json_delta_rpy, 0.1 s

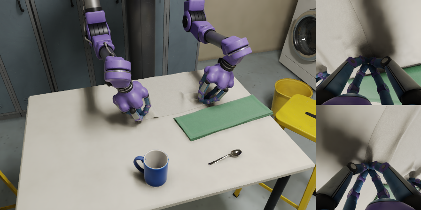R 530 -172 23, -19 30 -93, 25 93 25, 4, tips 0 -11 180, 12 0 180, 0 13 180, -14 2 180. L 523 130 23, -18 -33 -93, -31 91 -27, 6, tips 0 13 180, 13 0 180, 0 -13 180, -13 -1 180. Camera 1371 -391 769, -73 26 -63, 33 94 1

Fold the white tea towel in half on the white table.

{"right": {"grip": 0.00, "thumb": {"thumb_x": 0.0, "thumb_y": 1.7, "thumb_z": -0.3}, "index": {"index_x": -3.3, "index_y": 0.1, "index_z": 2.7}, "middle": {"middle_x": 0.0, "middle_y": -2.9, "middle_z": -0.6}}, "left": {"grip": 0.00, "thumb": {"thumb_x": 0.0, "thumb_y": -1.8, "thumb_z": 0.8}, "index": {"index_x": -2.8, "index_y": -0.1, "index_z": 1.5}, "middle": {"middle_x": 0.1, "middle_y": 2.6, "middle_z": 1.6}, "ring": {"ring_x": 3.6, "ring_y": 0.0, "ring_z": 1.0}}}
